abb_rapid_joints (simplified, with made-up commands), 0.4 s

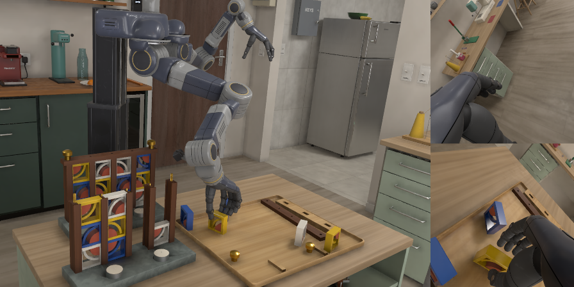R joints 13 70 106 80 -58 -105 -156, 347 -433 64, -1 0 -100, 55 84 -1, 38, tips 15 21 124, 21 74 125, 4 74 125, -12 73 121, -28 75 109. L joints 70 83 -35 100 75 -110 16, 430 383 444, 0 0 -100, -100 0 0, 96, tips 15 12 123, 21 -106 124, 4 -106 125, -13 -107 122, -28 -104 102. Torso joints 610. Base. Camera 402 -1561 604, -6 96 -28, 99 9 7
T_ROB_R: MoveAbsJ [13.2,69.9,106.3,79.9,-57.6,-105.2,-156.1], v10, fine, tool0;
T_ROB_R: g_MoveTo 37.8;
T_ROB_R: Set_thumb [15.4,20.9,124.2];
T_ROB_R: Set_index [21.1,73.6,125.1];
T_ROB_R: Set_middle [4.4,74.0,124.8];
T_ROB_R: Set_ring [-12.3,73.5,121.4];
T_ROB_R: Set_little [-27.7,75.5,109.0];
T_ROB_L: MoveAbsJ [70.3,82.7,-35.1,99.7,74.8,-110.4,15.8], v10, fine, tool0;
T_ROB_L: g_MoveTo 96.0;
T_ROB_L: Set_thumb [15.1,12.0,123.1];
T_ROB_L: Set_index [21.1,-105.7,124.2];
T_ROB_L: Set_middle [4.0,-106.2,125.3];
T_ROB_L: Set_ring [-12.5,-106.9,121.5];
T_ROB_L: Set_little [-28.1,-104.4,102.2];
Set_torso [610.2];
Set_base [0.0,0.0,0.0];

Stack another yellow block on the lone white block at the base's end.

T_ROB_R: MoveAbsJ [13.2,69.6,106.5,79.8,-57.2,-105.0,-156.1], v10, fine, tool0;
T_ROB_R: g_MoveTo 28.1;
T_ROB_R: Set_thumb [16.3,32.0,124.8];
T_ROB_R: Set_index [21.1,68.3,126.2];
T_ROB_R: Set_middle [3.8,69.2,125.8];
T_ROB_R: Set_ring [-12.3,77.8,121.4];
T_ROB_R: Set_little [-26.7,79.4,109.0];
T_ROB_L: Set_thumb [15.0,12.0,123.1];
Set_base [0.1,0.0,0.0];
